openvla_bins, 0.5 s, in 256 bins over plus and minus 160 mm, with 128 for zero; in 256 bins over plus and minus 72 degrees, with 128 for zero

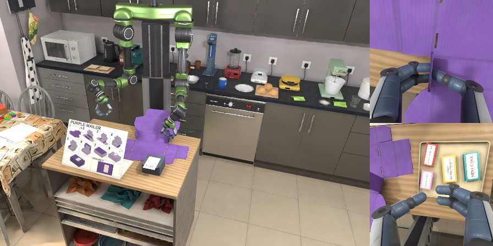R -596 -55 2157, 4 98 22, -98 0 18, 16, tips 0 -17 130, 12 16 131, -12 16 131. L -114 106 2119, -3 85 52, -99 -11 11, 0, tips 0 7 128, 12 -8 130, -12 -7 130. Base. Camera 1249, 4 -85 -52

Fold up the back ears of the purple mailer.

128 128 128 128 128 128 33 128 128 128 128 128 128 128 128 128 155 105 166 124 151 128 0 128 128 128 128 128 128 128 128 128 128 128 128
